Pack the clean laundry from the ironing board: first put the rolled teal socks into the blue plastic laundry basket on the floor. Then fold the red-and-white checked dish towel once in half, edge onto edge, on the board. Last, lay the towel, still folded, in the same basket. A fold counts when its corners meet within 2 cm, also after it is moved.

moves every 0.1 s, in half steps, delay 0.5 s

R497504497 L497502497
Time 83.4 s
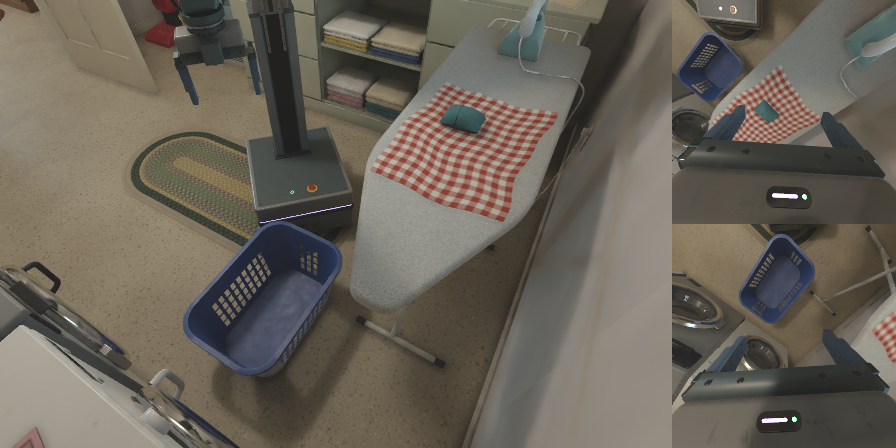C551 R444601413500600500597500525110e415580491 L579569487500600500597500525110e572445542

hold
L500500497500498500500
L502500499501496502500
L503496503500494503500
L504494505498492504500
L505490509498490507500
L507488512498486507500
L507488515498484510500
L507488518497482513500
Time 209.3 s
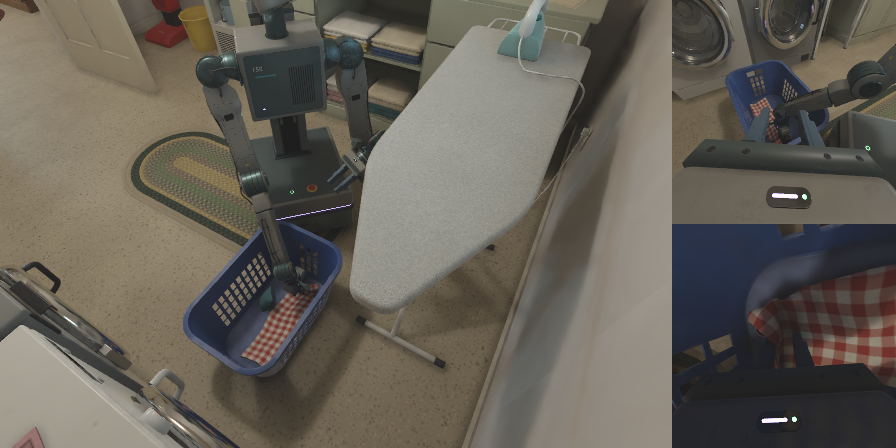C551 R453860448526595515452526416025e410753503 L488725472424548456454507588040e517764556

hold
hold
R502506496
hold
hold
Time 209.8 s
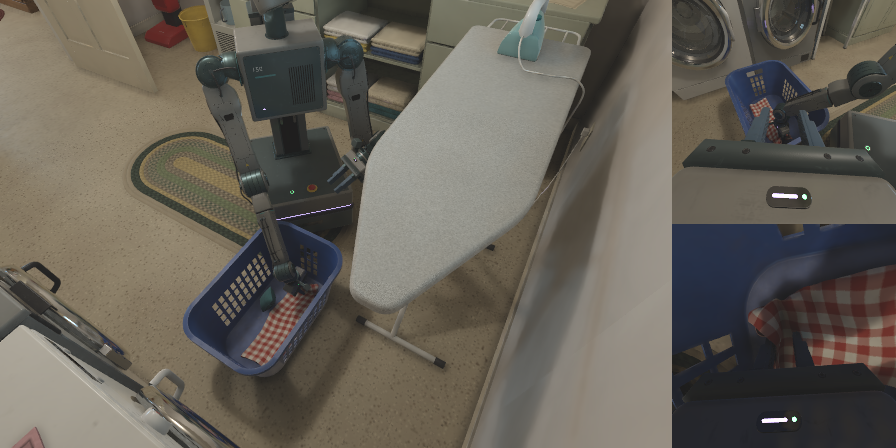C551 R453860448526595515452526416025e410753503 L488725472424548456454507588040e517764556

R506490508505500496500
R512470518509500492503
R513448523508500491500
R508434516503500495507
R502422509499500498500
R497412500497500503515
R492398491495500504500
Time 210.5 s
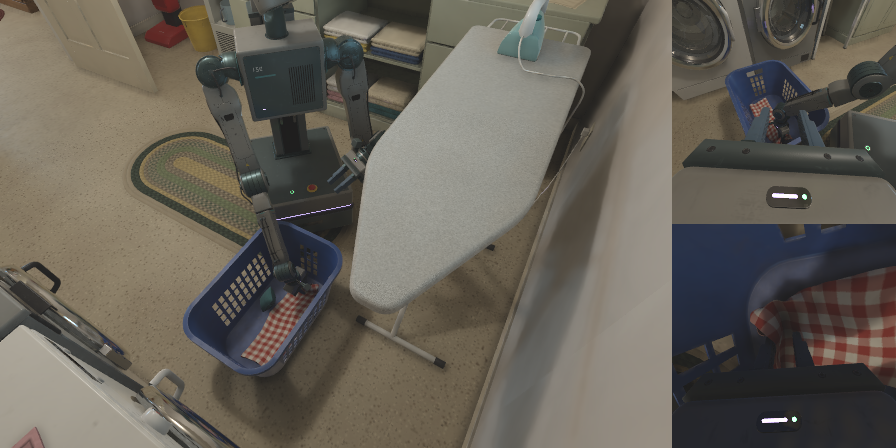C551 R454859449527595516452528417025e410753504 L488725472424548457454507588040e517764556

R488386482495500504507
R485378476
R483378475497500503508
R484376474496500501500
R484376474496500501508
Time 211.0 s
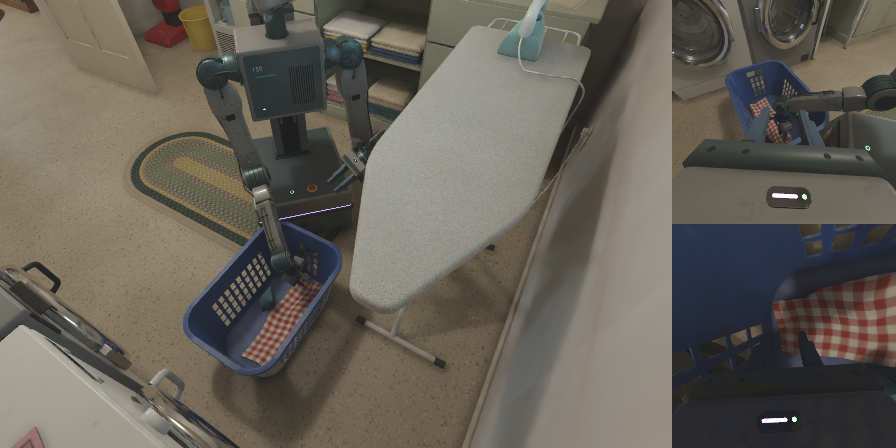C551 R455842451529594517453530417040e408761519 L488725472424548457454507588040e517764556

R484376474496500501500
R483376473497500503508
R483376473497500503500
R484382474497500503500
R489420483
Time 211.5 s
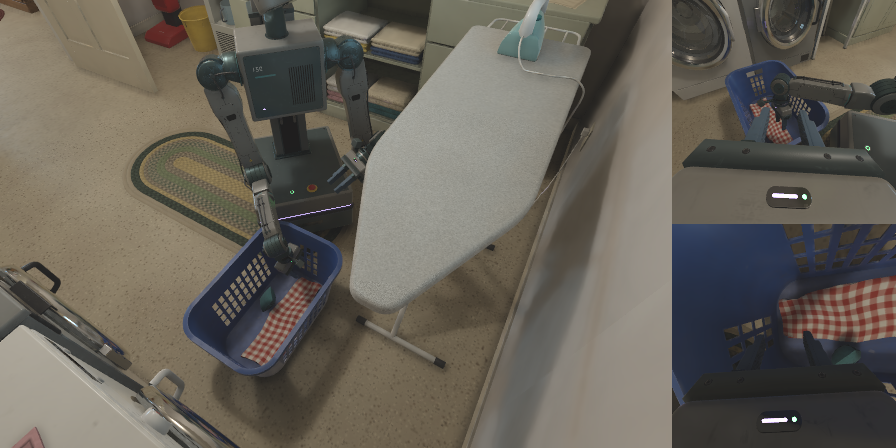C551 R451814446527595513452525416062e408762524 L488725472424548457454507588040e517764556

R495462491
hold
hold
R499504498
hold
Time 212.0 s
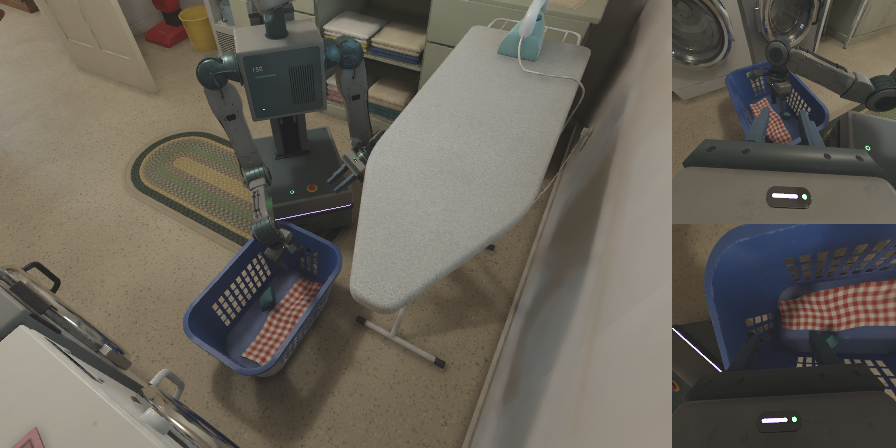C551 R448787441526596510451522415071e409760519 L488725472424548457454507588040e517764556

hold
R499502498
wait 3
R499546508506498498479
R498590520512496496460
R497624528516496495460
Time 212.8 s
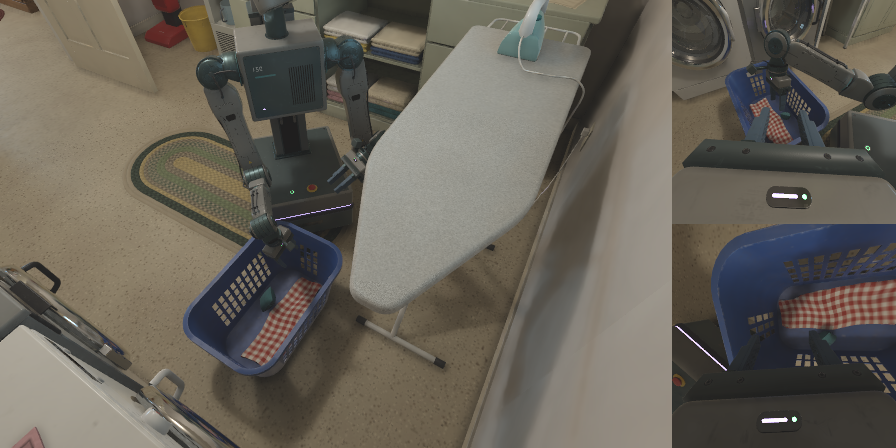C551 R447784441526596510451522415071e409760517 L488725472424548456454507588040e517764556

R499628527516496495460
R497628528516496495460
R498626530516496495460
R497620531516494495470
R497612531515494496500
R494606531514494499500
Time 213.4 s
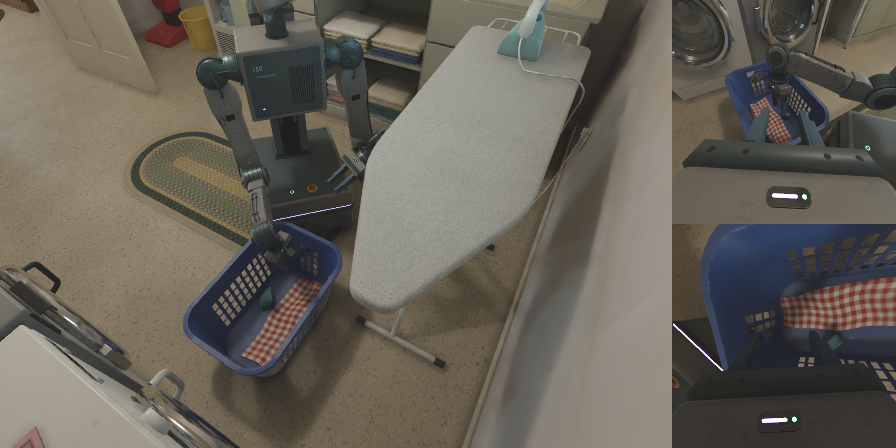C551 R447795443527595516453527416069e407761519 L488725472424548457454507588040e517764556

R493600532513494500500
R492596535513492500500
R492596535513492500500
R494596533513492500500
R494590531513494500500
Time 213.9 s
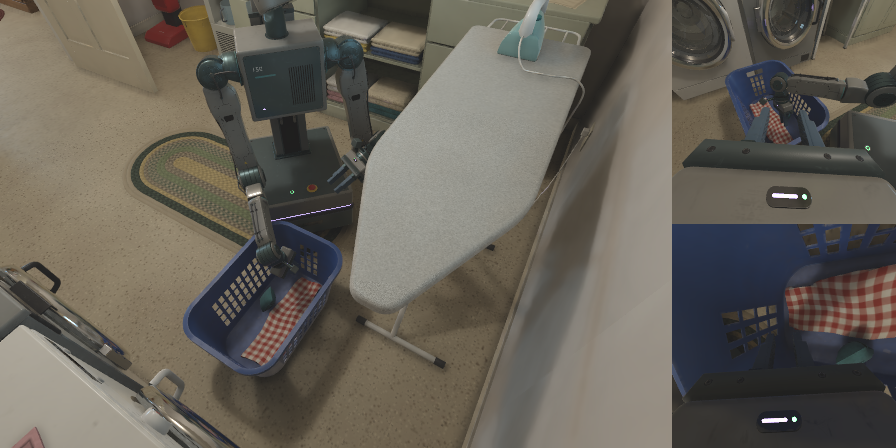C551 R447822450530591529458540418014e403762519 L488725472424548456454507588040e517764556

R495564522510496500500
R496534511
hold
hold
hold
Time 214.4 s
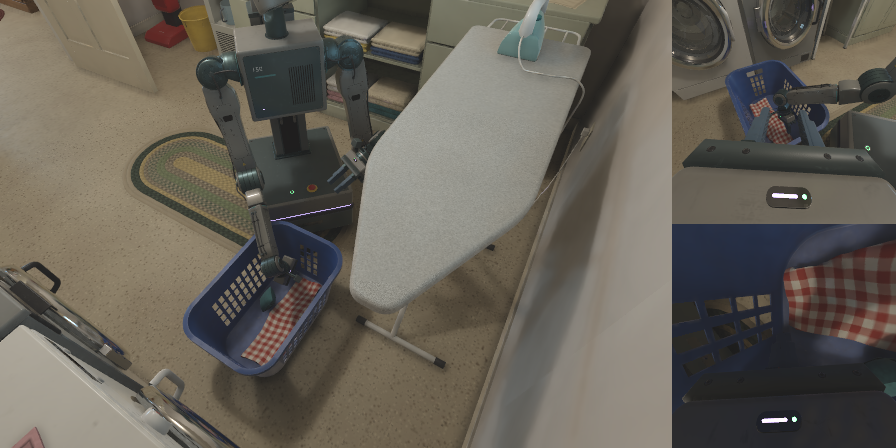C551 R445843458528587540462548421000e403760513 L488725472424548456454507588040e517764556

hold
hold
R502506499
hold
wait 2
R512514508501498502500
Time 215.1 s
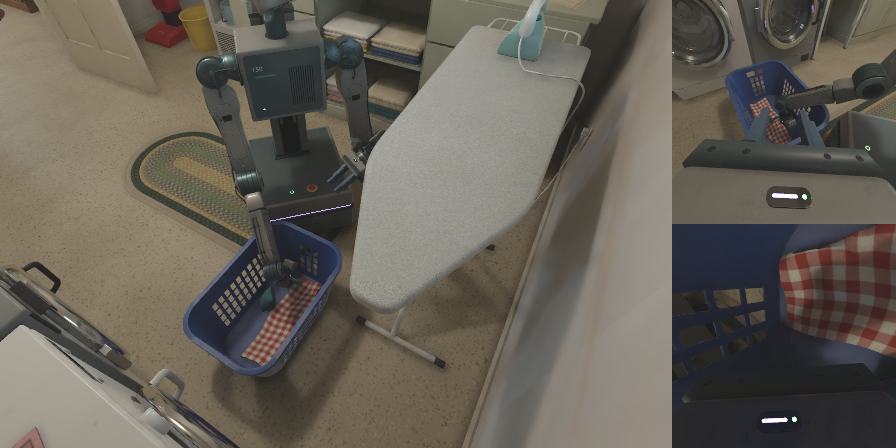C551 R445850461527586544464551422000e404757508 L488725472424548457454507588040e517764556

R522522518504498505500
R529530526505498506500
R527528524505498506500
R518522516
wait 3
L499504498
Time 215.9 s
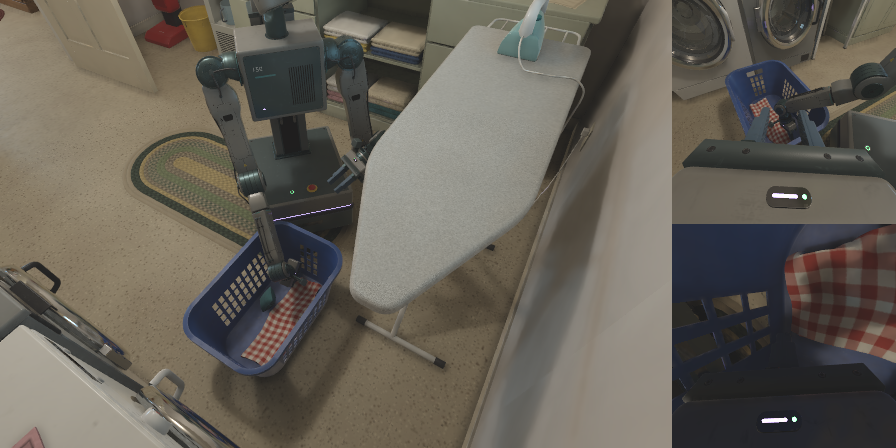C551 R448853464525585546463552423000e406756506 L488725472424548456454507588040e517764556

R502516499e499520514 L499514498e519508505
R502530499e499534514 L499528498e519522505
R502542499e499546514 L499540498e519534505
R503542497e499544514 L499538498e521534504
R502528496e499532514 L499524498
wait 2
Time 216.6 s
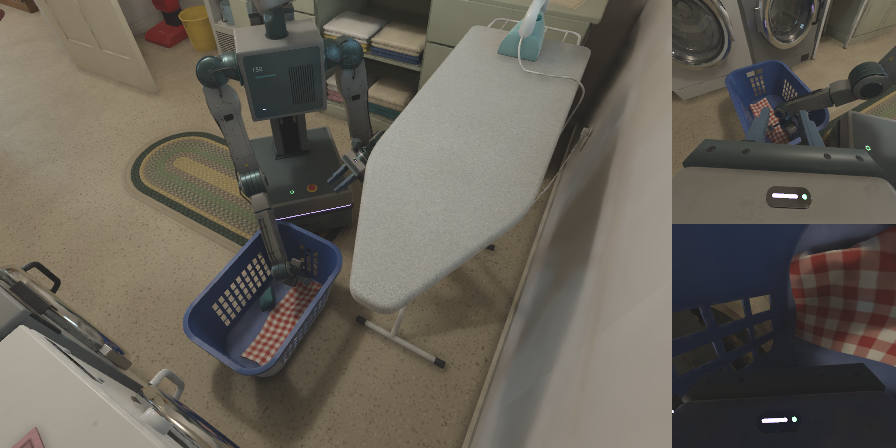C551 R450855466523585547463552423000e409754505 L488726472424548456454507588040e517765556

hold
hold
R502508499
R502512499
R499516498500502497500
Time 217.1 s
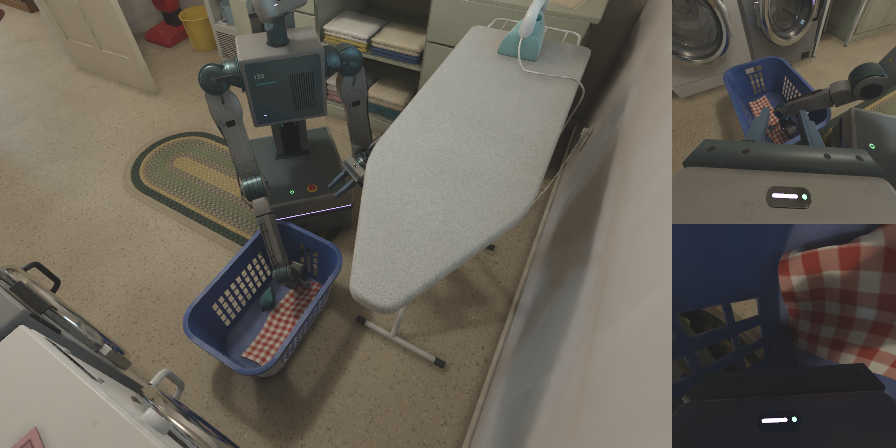C551 R450861466523585547463552423000e409761505 L488732472424548456454507588040e517771556

R499518498
R499520498500502497500
R499520498500502497500
R500522497497502497500
R502508499500500500500
R502506499
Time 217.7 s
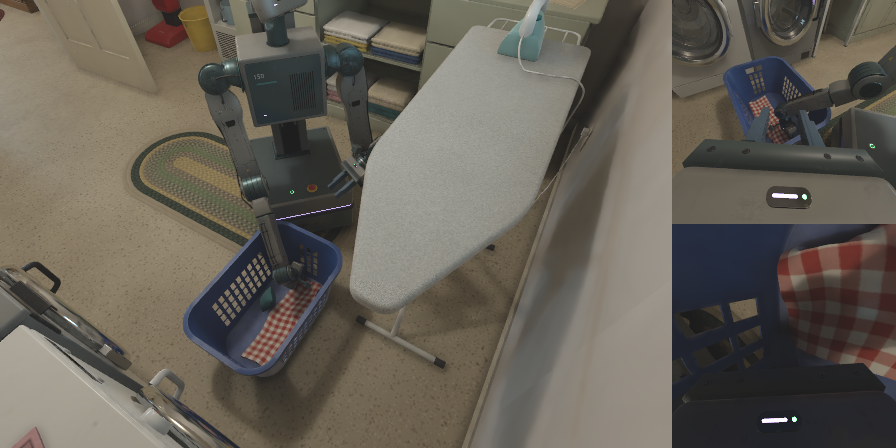C551 R450862466524585547463552423000e409760504 L488732472424548456454507588040e517771556

hold
hold
R500508497
hold
hold
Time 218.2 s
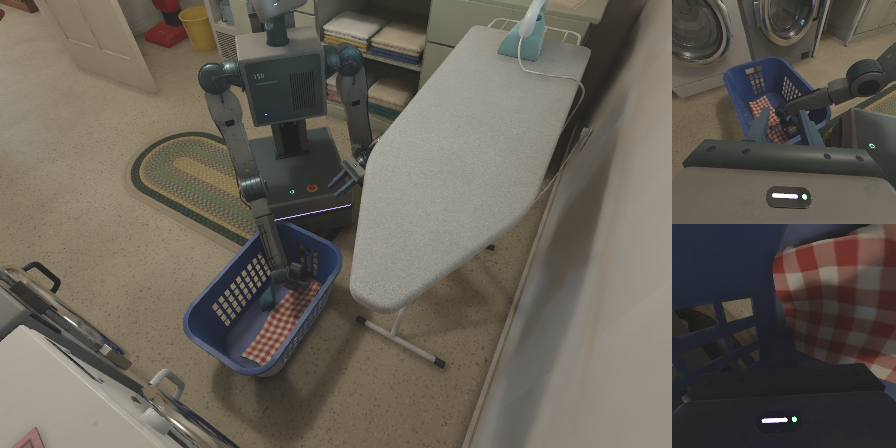C551 R449863466526585546463553424000e408759502 L488731472424548456454507588040e517771556

hold
R500510497
R497510500501498502500
R493510501501498504500
R490510503502496506500
R488510504502496506500
R488510504502496506500
R488510504502496506500
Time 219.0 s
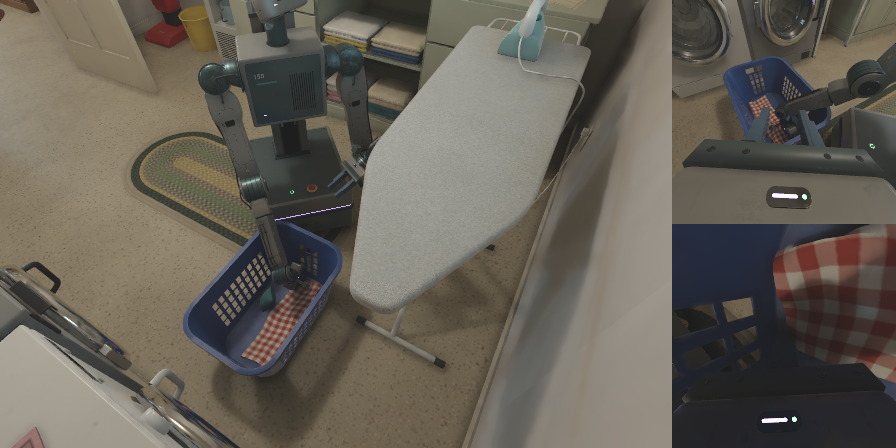C551 R449863466525585546463553424000e408759503 L488732472424548456454507588040e517771556

R491510505
R494508502503498503500
R497496500503494503500
R496478495504490505500
R498448478505484506500
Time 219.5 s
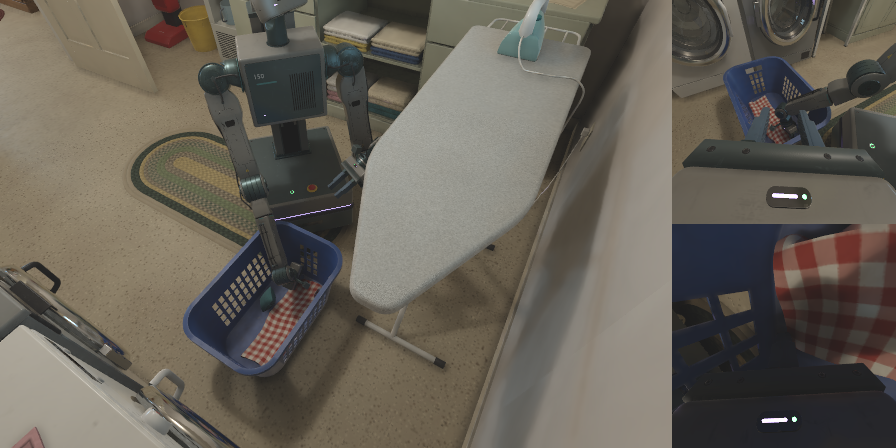C551 R447863467521585548463552423000e408759503 L488732472424548456454507588040e517771556

R494426458507480505500
R497436458505484503500
R497466474
hold
hold
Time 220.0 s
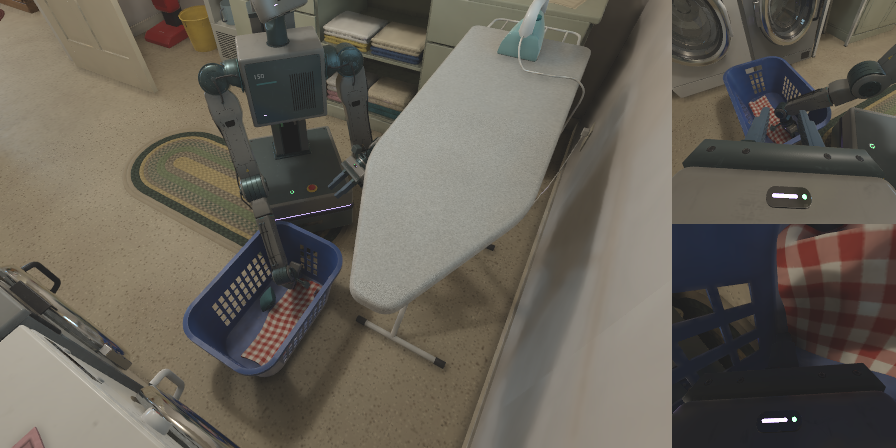C551 R446862467517585550464552423000e409760504 L488732472424548457454507588040e517771556

hold
L479502478
L463502458
L449502441
L452504441
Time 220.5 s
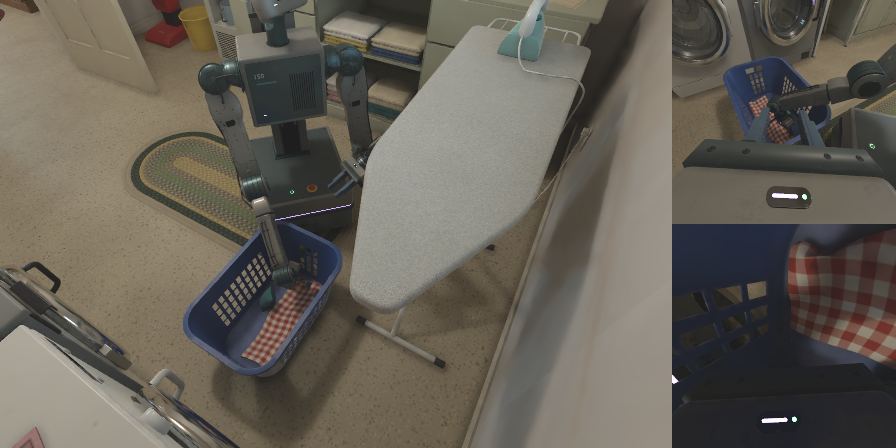C551 R445850462510584553470554421000e410759503 L488732472424548457454507588040e517771556

L466504458
hold
hold
hold
R501526514497498497500
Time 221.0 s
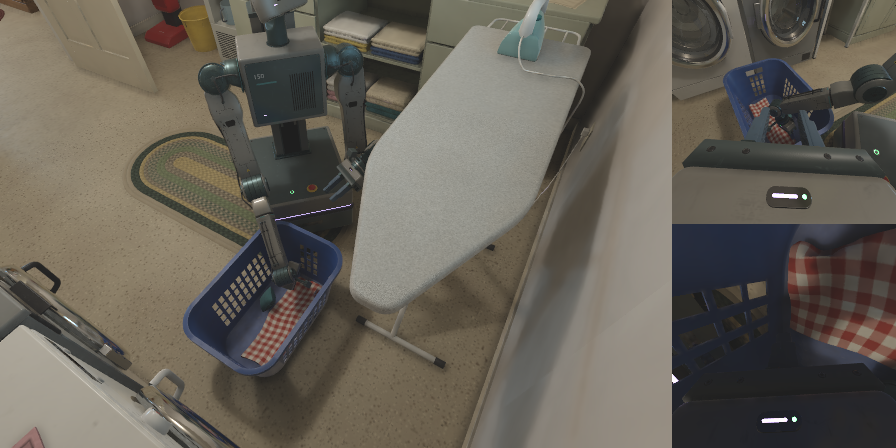C551 R445850462510584554470554421000e410759503 L483731466424548457454507588040e507770550

R503546529496496495500
R503560539
R503558532499500496500
R499550521499502496500
R495540509498504494500
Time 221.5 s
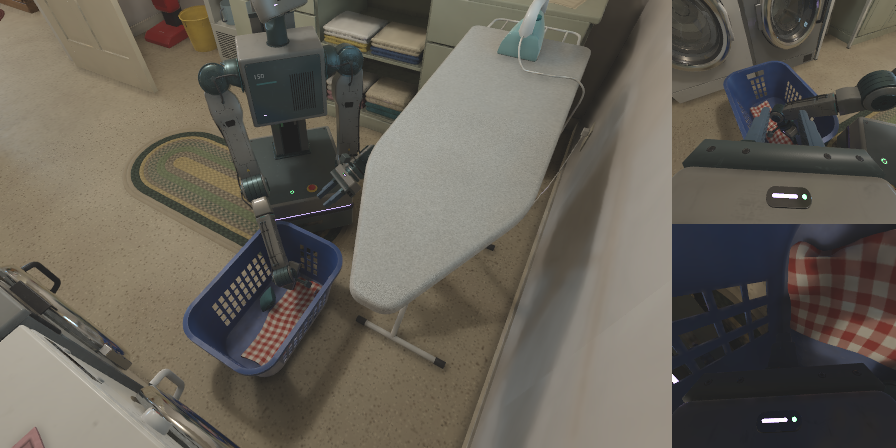C551 R445850462510584554470554421000e410759503 L479732461424548457454507588040e500769545

R493532504498504494500
R493526501498504494500
R496518501
hold
hold
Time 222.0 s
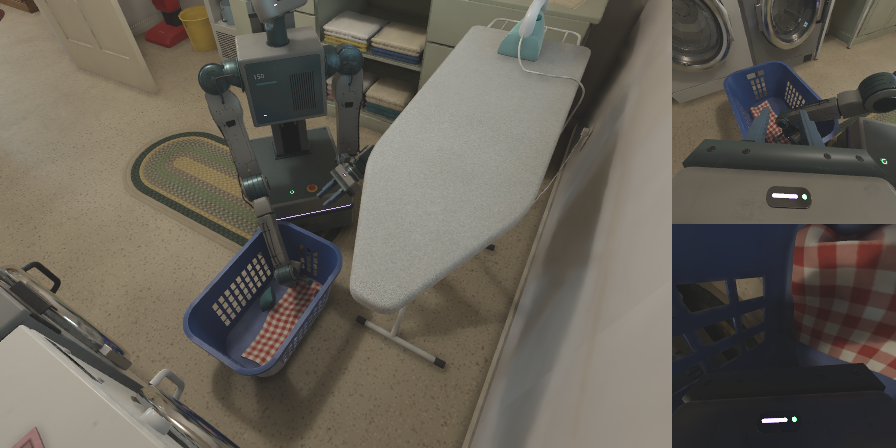C551 R445860468512584552473553420000e410760504 L479732461424548456454507588040e500769545

L497504497
hold
hold
hold
R499504498503500503500
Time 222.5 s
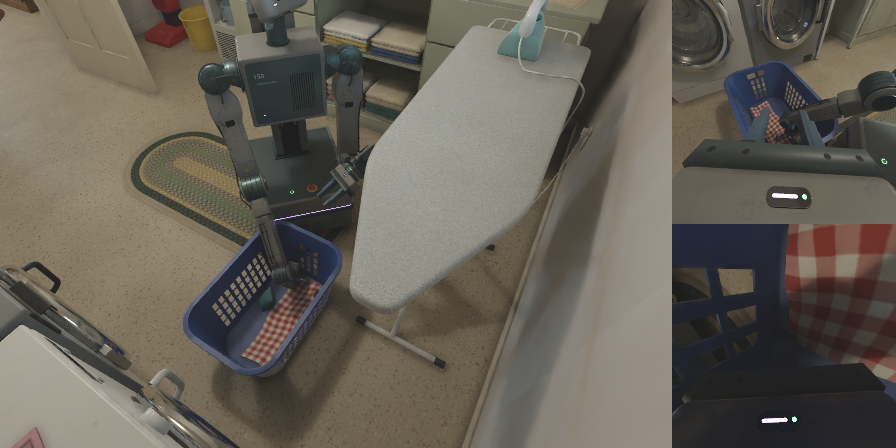C551 R444863469516585550473553420000e408760504 L479731461424548456454507588040e500769545

R497498497502498506500
R495498491
R496502485
R496512488500502497500
R496522493499502496500
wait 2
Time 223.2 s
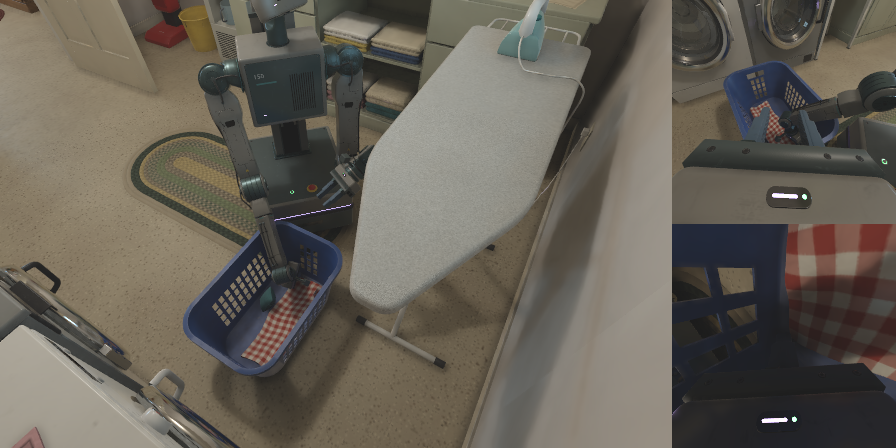C551 R444863469515585551472553420000e408760504 L478732461424548457454507588040e499769545

R499516498
R499514498
R499506498
R499498496501500502500
R497496490 L499502498
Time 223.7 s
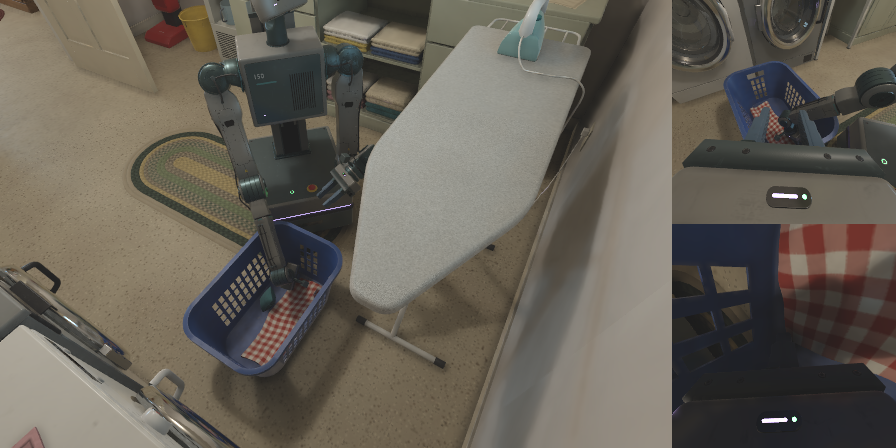C551 R443863467516585551472553420000e408758501 L478731461424548456454507588040e499769545

R496500483
R495512484499500498500
R495522491497502497500
R497522497
hold
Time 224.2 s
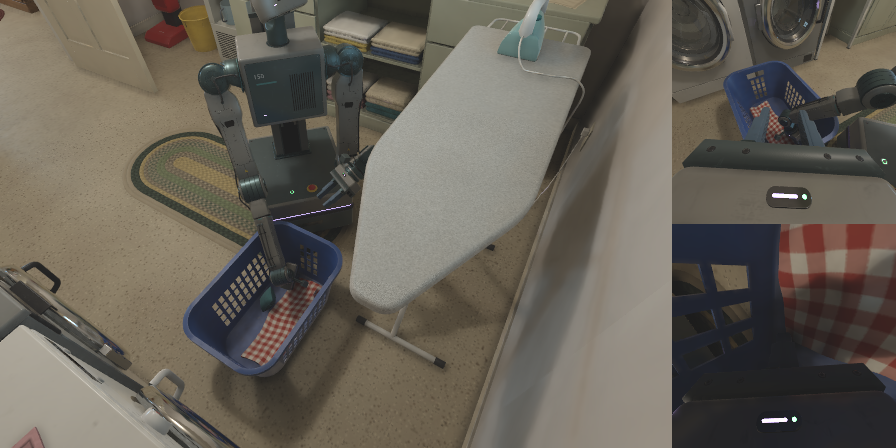C551 R442863467516584551472554420000e407759502 L478732461424548457454507588040e499769545

R499516498
R499514498501500502500
R500496497501498504500
R504474492504496507500
R515444483505498509500
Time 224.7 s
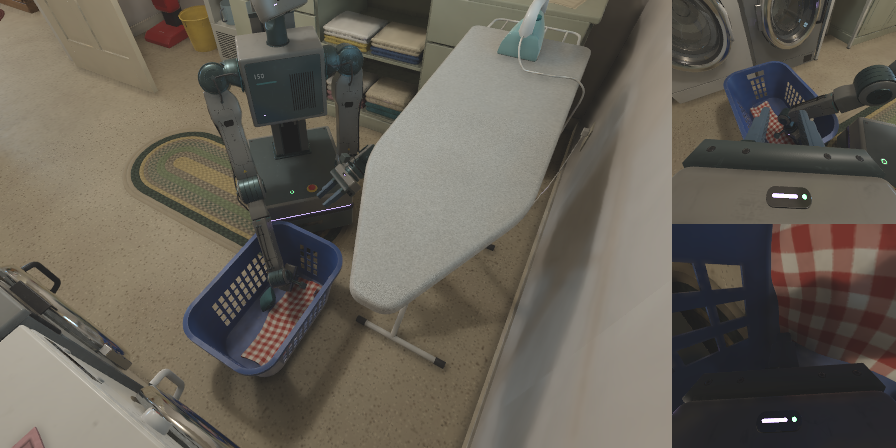C551 R441863465517585550472553420000e407757499 L478731461424548456454507588040e499769545

R521426475506500508500
R518444480
hold
R503498497501500502500
R502504499
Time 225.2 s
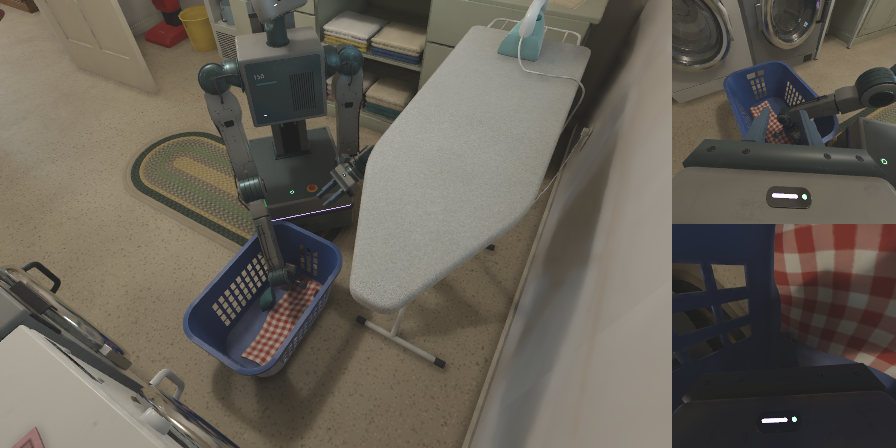C551 R442860465515585551472553420000e407759501 L478732461424548457454507588040e499769545

hold
hold
R502474483496504498510
R503442469491510495512
R506416459486514493500
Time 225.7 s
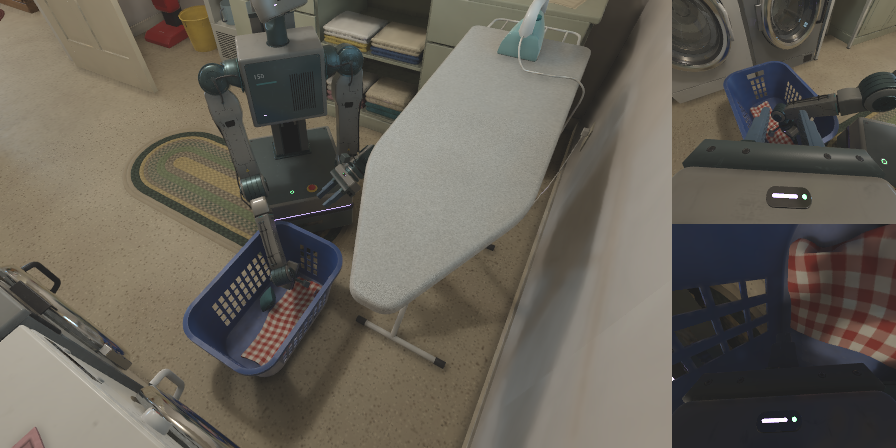C551 R444851462512584553470554421000e408760504 L478731461424548457454507588040e499769545

R506412459486514493518
R504410458486514493500
R501410458486514493511
R500406459485514494500
R500402456485514494514
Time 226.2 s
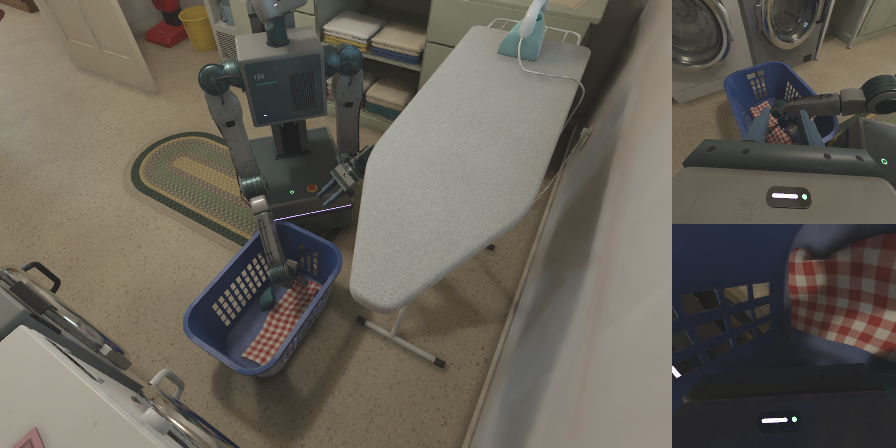C551 R445844459515586549468552421003e408762507 L478731461424548457454507588040e499769545

R496398454483512495500
R495396453483512495513
R493392454483512495500
R493392454483512495514
R492392455482512497500
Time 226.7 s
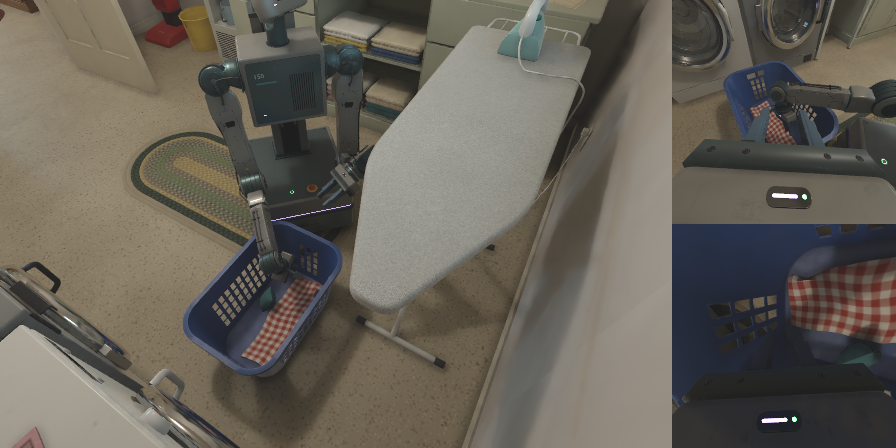C551 R445821449525590536461543419043e404766514 L478731461424548457454507588040e499769545

R493400457485510497500
R494430471490506498500
R497468484
hold
R500504497500500500500
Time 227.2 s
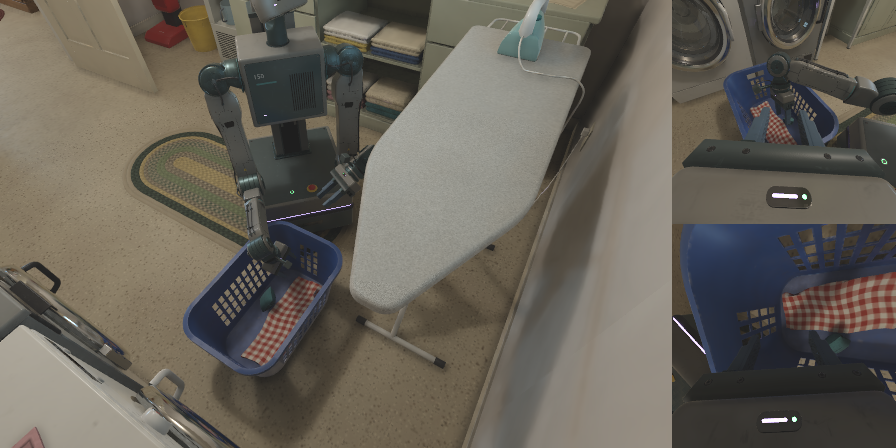C551 R444799440530593522455534417070e403766513 L478731461424548457454507588040e499769545

hold
hold
hold
hold
hold
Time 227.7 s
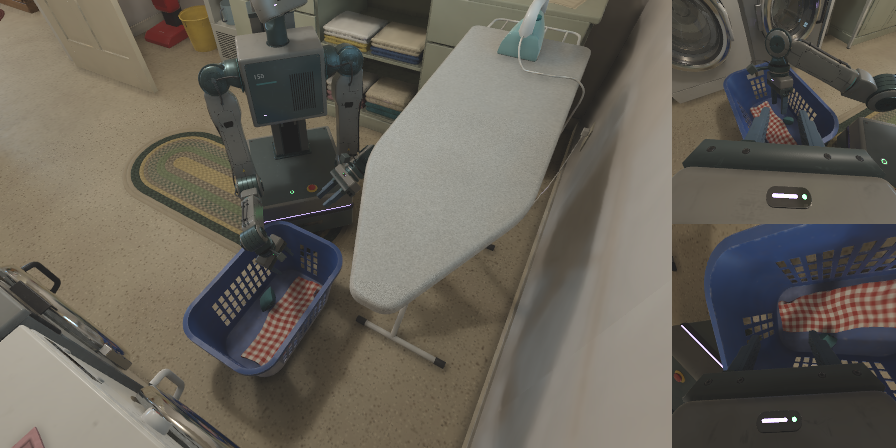C551 R443787435532593516453530417070e402764509 L478731461424548457454507588040e499769545

hold
hold
hold
hold
hold
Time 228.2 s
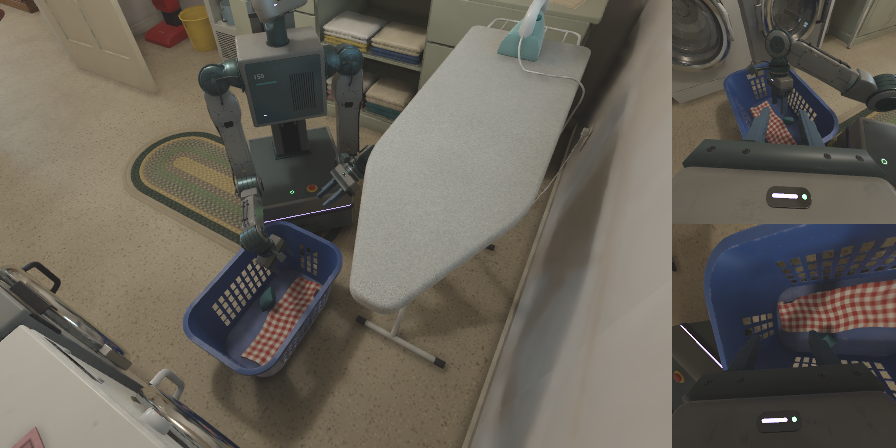C551 R443787435532594515453530417070e402764509 L478731461424548456454507588040e499769545

hold
hold
hold
hold
hold
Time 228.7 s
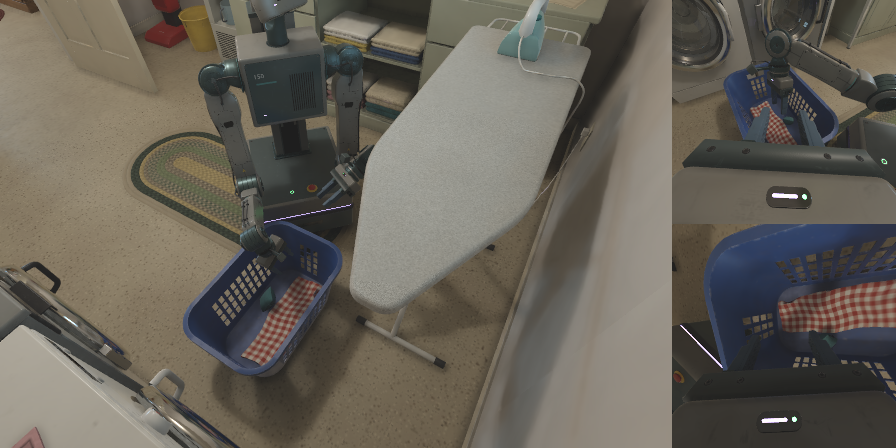C551 R443787435532594515453530417070e402764509 L478731461424548456454507588040e499769545

done
